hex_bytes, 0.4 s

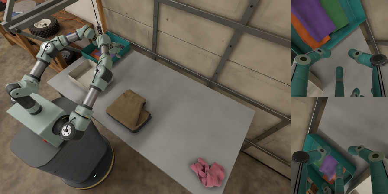R -226 909 1049, 26 85 46, -54 53 -66, 42, tips 0 -29 147, 25 14 147, -25 14 147. L -346 908 1141, 33 85 42, 52 -53 67, 42, tips 0 29 147, 25 -14 147, -25 -14 146. Base. Camera 1959, 0 83 56, 100 0 0

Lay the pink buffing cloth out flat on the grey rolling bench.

8028027FB800800800B548008008008008008008008008007FD7FE7FB800800800B508008008008008008008008008006C526E7C8
